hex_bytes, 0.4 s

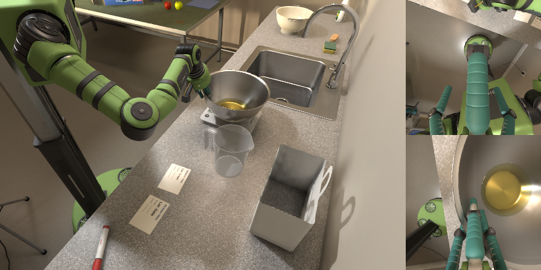R 16 563 777, 26 91 33, 96 -27 -3, 24. L -185 224 806, 0 100 0, 31 0 -95, 102. Camera 673, 0 71 70, 100 0 0

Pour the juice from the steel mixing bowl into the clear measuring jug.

81E81979D7F88017FAFF6800800800800800800000
